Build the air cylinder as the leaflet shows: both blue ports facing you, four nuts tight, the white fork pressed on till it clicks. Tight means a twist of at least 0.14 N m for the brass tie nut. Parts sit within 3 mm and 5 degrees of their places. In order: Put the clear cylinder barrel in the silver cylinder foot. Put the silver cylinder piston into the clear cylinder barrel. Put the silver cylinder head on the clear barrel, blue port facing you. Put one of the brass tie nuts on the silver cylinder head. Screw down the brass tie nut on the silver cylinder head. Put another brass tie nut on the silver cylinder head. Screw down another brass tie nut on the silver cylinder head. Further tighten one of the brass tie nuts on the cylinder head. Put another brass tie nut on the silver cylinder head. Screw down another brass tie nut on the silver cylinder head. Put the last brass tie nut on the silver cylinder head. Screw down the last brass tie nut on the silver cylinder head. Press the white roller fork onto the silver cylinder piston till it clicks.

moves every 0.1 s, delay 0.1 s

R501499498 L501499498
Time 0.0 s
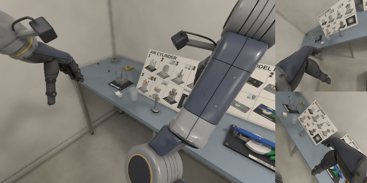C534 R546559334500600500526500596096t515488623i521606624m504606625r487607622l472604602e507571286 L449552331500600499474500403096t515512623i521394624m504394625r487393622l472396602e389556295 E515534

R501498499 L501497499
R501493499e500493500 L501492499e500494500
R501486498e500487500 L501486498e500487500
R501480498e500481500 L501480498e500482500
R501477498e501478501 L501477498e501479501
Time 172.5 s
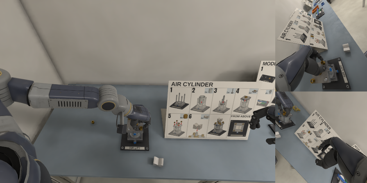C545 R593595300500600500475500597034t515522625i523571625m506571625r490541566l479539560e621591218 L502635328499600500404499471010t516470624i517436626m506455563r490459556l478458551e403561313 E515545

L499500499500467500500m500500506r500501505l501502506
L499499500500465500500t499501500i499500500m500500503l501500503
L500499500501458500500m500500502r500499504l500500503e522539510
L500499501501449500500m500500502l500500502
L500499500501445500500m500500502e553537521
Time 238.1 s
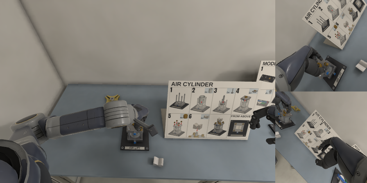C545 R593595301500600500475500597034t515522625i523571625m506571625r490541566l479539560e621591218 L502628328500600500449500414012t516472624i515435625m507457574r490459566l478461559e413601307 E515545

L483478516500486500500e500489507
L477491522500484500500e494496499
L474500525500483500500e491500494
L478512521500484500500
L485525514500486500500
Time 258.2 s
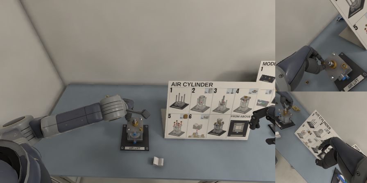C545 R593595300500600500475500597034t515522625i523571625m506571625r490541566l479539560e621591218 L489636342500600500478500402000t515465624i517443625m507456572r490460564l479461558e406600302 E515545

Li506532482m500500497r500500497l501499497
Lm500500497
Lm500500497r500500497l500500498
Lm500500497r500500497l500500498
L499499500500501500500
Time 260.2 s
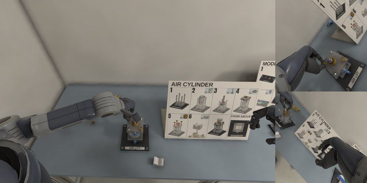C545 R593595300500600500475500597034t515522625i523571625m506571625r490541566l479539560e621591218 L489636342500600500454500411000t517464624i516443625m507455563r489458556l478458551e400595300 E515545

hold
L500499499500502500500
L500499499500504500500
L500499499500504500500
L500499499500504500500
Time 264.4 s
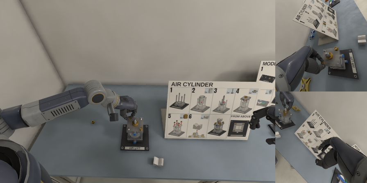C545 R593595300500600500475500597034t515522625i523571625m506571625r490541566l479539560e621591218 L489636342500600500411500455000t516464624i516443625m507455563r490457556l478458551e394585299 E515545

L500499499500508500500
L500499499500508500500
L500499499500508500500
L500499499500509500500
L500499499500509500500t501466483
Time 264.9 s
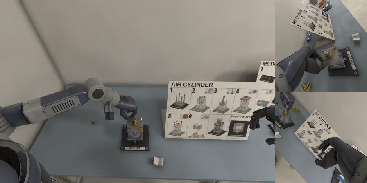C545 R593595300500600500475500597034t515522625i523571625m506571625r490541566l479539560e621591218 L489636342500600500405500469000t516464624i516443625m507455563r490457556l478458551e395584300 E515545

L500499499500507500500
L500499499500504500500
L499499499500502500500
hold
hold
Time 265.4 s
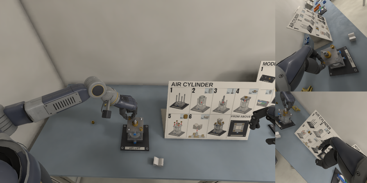C545 R593595300500600500475500597034t515522625i523571625m506571625r490541566l479539560e621591218 L489636342500600500403500477000t516464624i516443625m507455563r490457556l478458551e395584301 E515545

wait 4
L499499499
hold
hold
Lt500482493i504519492
Lt500501500i500501500
Lt500502500i499499500
Lt500503500i497498500
Lt500503499i499497499
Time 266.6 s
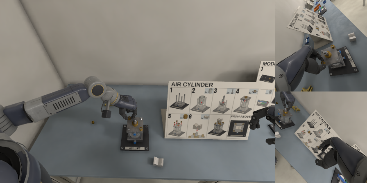C545 R593595300500600500475500597034t515522625i523571625m506571625r490541566l479539560e621591218 L489636342500600500403500477003t516466624i517441626m507455563r490457556l478458551e395584301 E515545

Lt500506500i499494500m500500502r500501502l500501501
Lt499505500i498494499m500500504r500500504l501502505
Li499497500m500501504r500501504l500501503
Lm499501507r501503504l501502505
Lm499500504r500502504l500500503
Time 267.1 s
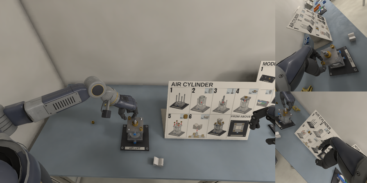C545 R593595300500600500475500597034t515522625i523571625m506571625r490541566l479539560e621591218 L489636342500600500403500477012t515472624i515434625m507456567r490458560l478459554e395584301 E515545

Lm499499504r500501504
Lm500500502r500500504l500500502
Lm500500502r500500502
L499500499500491500500m500500502r500500502
L499500499500475500500m500500502l501500501e495496496
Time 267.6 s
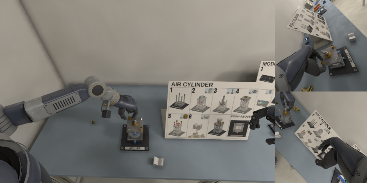C545 R593595300500600500475500597034t515522625i523571625m506571625r490541566l479539560e621591218 L489636342500600500403500477012t515472624i515434625m506456572r490460565l478460558e395584301 E515545

L500500498500465500500
L500499498500462500500
L500499499501460499500m500500501l500501501
L501499500501460499500
L501499500500460500500
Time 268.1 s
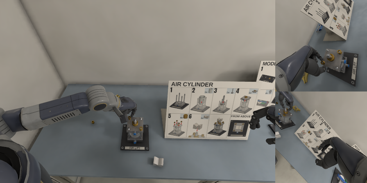C545 R593595300500600500475500597034t515522625i523571625m506571625r490541566l479539560e621591218 L489636342500600500433500426012t515472624i515434625m506456574r490460566l479460559e396588299 E515545

L500499500500460500500
L500500500500469500500e526515515
L499500499500485501500
hold
hold
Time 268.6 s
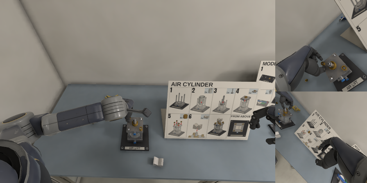C545 R593595300500600500475500597034t515522625i523571625m506571625r490541566l479539560e621591218 L489636342501600500485500401012t515472624i515434625m506456574r490460566l478461560e407598305 E515545

hold
Lt500496500i500504500
hold
Lt500496500i500505500
Lt500496500i501505500
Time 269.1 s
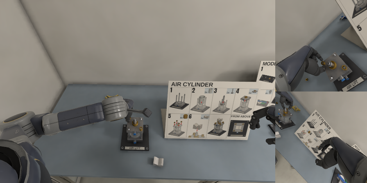C545 R593595300500600500475500597034t515522625i523571625m506571625r490541566l479539560e621591218 L489636342500600500485500401008t515470624i515437625m506456574r490460566l478461560e407598305 E515545

Li501505500
Lt500497500i501505500
Lt499500500i500501500
Lt501487496i502514495m500500499r500500499l501500499
Lt503474489i505526487m500500497r500500497l501500497
Lt505466483i507534481
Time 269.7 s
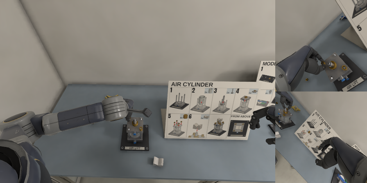C545 R593595300500600500475500597034t515522625i523571625m506571625r490541566l479539560e621591218 L489636342500600500485500401001t515465624i516443625m506456573r490460565l479461559e407598305 E515545

Lm500500497r500500497
Lt505467484m500500497r500500497l501500497
Lm500500497
Lm500500497r500500497
Lt505467483m500500497r500500497l500500498
L500499499500503500500
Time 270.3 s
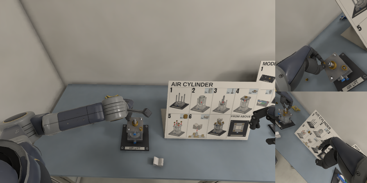C545 R593595300500600500475500597034t515522625i523571625m506571625r490541566l479539560e621591218 L489636342500600500485500401000t515464624i516443625m506456569r490460561l479461555e407598305 E515545

L500499499500510500500m500500497r500499497l500499498
L499499499500514500500
L499499499500514500500
L500499499500511500500m500500497r499499499l500499499
L500499499500506499500
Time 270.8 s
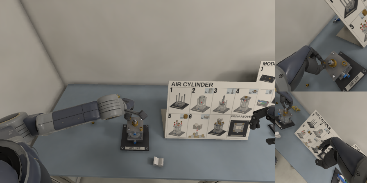C545 R593595300500600500475500597034t515522625i523571625m506571625r490541566l479539560e621591218 L489636342499600500466500406000t517464624i516443625m506456565r490459557l479460552e402595302 E515545

hold
L500499498500501500500t501467484m500499499r500499499l500499499
L501499499500502500500
hold
L500499498
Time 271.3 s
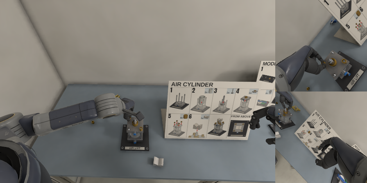C545 R593595300500600500475500597034t515522625i523571625m506571625r490541566l479539560e621591218 L489636342500600500462500408000t518464624i516443625m507455562r490458556l478459551e402595301 E515545

L500500498500501500500
hold
L500499499500501500500
hold
L500500499500501500500
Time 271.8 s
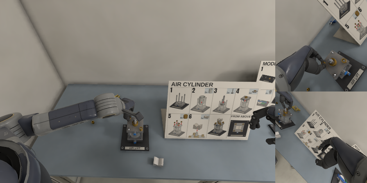C545 R593595300500600500475500597034t515522625i523571625m506571625r490541566l479539560e621591218 L489636342500600500460500408000t518464624i516443625m507455562r490458556l478458551e401594301 E515545

Lt500468484i507534481r500499500
hold
hold
L500499498500501500500
L500499498500503500500
L500500499500504500500
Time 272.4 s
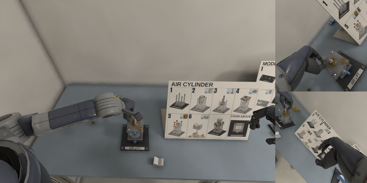C545 R593595300500600500475500597034t515522625i523571625m506571625r490541566l479539560e621591218 L489636342500600500459500409000t518464624i516443625m507455562r490457556l478458551e401594301 E515545

L500499499500503500500
L500499498500503500500t499468484e497495501
L500500498500504500500
L500500498500504500500
L500499499500503500500
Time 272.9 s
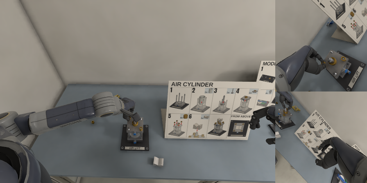C545 R593595300500600500475500597034t515522625i523571625m506571625r490541566l479539560e621591218 L489636342500600500453500412000t518464624i516443625m507455562r490457556l478458551e400592301 E515545

hold
hold
L500500498500501499500
L500500498500502500500t498468484i507534480
L500499498500502500500
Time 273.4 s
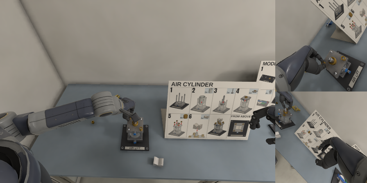C545 R593595300500600500475500597034t515522625i523571625m506571625r490541566l479539560e621591218 L489636342500600500451500413000t518464624i516443625m507455562r490457556l478458551e399592300 E515545

L500499499500502500500
L500500499500502500500
L500500499500502500500
L500499499500502500500
hold
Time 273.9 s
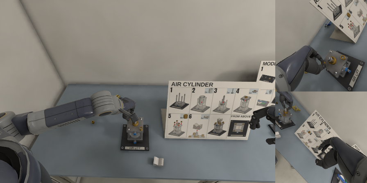C545 R593595300500600500475500597034t515522625i523571625m506571625r490541566l479539560e621591218 L489636342500600500448500414000t517464624i516443625m507455562r490457556l478458551e399591300 E515545

L500500499500501500500
hold
Lt497468484
hold
hold
L500499499500501500500
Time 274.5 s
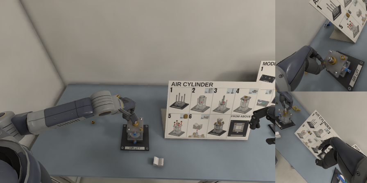C545 R593595301500600500475500597034t515522625i523571625m506571625r490541566l479539560e621591218 L489636342500600500447500415000t517464624i516443625m507455562r490457556l478458551e398591300 E515545

L500499499500502500500
L500500499500503500500
L500500499500503500500
L500499499500503500500
hold
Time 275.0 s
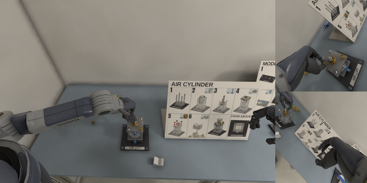C545 R593595301500600500475500597034t515522625i523571625m506571625r490541566l479539560e621591218 L489636342500600500444500417000t516464624i516443625m507455562r490457556l478458551e398591300 E515545

L500500499500502500500
L500499498500503500500
hold
L500500499
hold
hold
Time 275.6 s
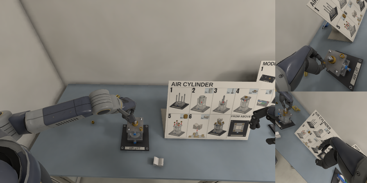C545 R593595300500600500475500597034t515522625i523571625m506571625r490541566l479539560e621591218 L489636342500600500442500419000t516464624i516443625m507455562r490457556l478458551e397590300 E515545

L500499499500502500500
L500499499500503500500
L500500499500504500500
L499499499500504500500
L499499499500504500500
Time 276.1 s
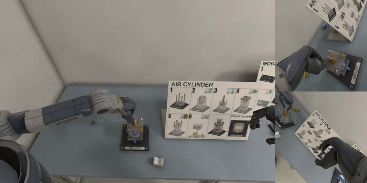C545 R593595300500600500475500597034t515522625i523571625m506571625r490541566l479539560e621591218 L489636342500600500438500421000t516464624i516443625m507455562r490457556l478458551e397589300 E515545

L500500499500504500500
L500499498500504500500
L499499498500503500500
L500500499500502500500t497469484i507535479
hold
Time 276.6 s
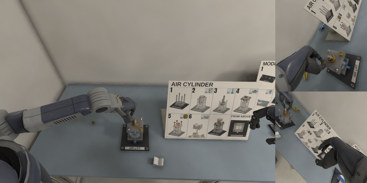C545 R593595300500600500475500597034t515522625i523571625m506571625r490541566l479539560e621591218 L489636342500600500434500425000t516464624i516443625m507455562r490457556l478458551e396588299 E515545

hold
hold
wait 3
L500500498
hold
hold
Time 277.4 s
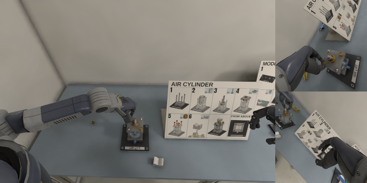C545 R593595300500600500475500597034t515522625i523571625m506571625r490541566l479539560e621591218 L489636342500600500434500425000t516464624i516443625m507455562r490457556l478458551e396588299 E515545

L500500498500502500500
L500500498500504500500
L500500498500504500500
L500500498500504500500
L500500498500504500500
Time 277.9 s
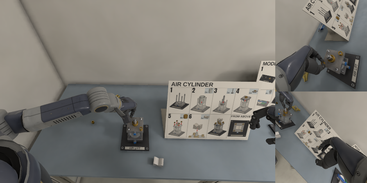C545 R593595300500600500475500597034t515522625i523571625m506571625r490541566l479539560e621591218 L489636342500600501431500427000t515464624i516443625m507455562r490457556l478458551e396588299 E515545

L499500498499504500500e497493501
L499500498499504500500
L500500498500504500500
hold
hold
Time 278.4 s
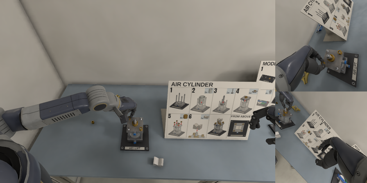C545 R593595300500600500475500597034t515522625i523571625m506571625r490541566l479539560e621591218 L489636342500600500427500432001t515464624i516443625m507455562r490457556l478458551e395585299 E515545

L500500499500501500500
hold
hold
L499500498500502500500
L499500498500504500500
L500500498500505500500
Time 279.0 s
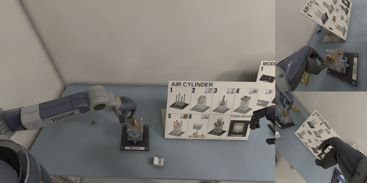C545 R593595300500600500475500597034t515522625i523571625m506571625r490541566l479539560e621591218 L489636342500600500425500434000t515464624i516443625m507455562r490457556l478458551e395585299 E515545

L500500498500504500500
L499500498500504500500
L499500498500505500500
L500500498500505500500
L500500498500504500500
